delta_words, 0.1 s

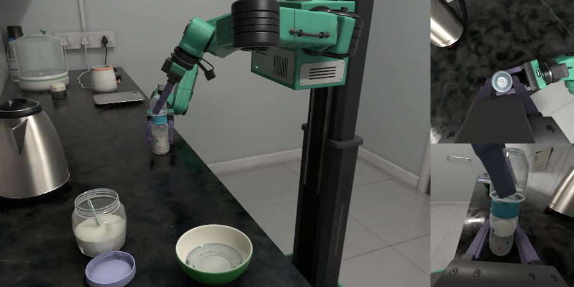R -157 396 991, 10 23 -97, -99 0 -10, 47. L -158 304 1009, -50 87 3, 6 0 100, 46. Camera 441, 0 38 92, 100 0 0

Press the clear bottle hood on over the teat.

R right 0 close 5 L right 1 down 2 near 1 tipaway 0 close 3
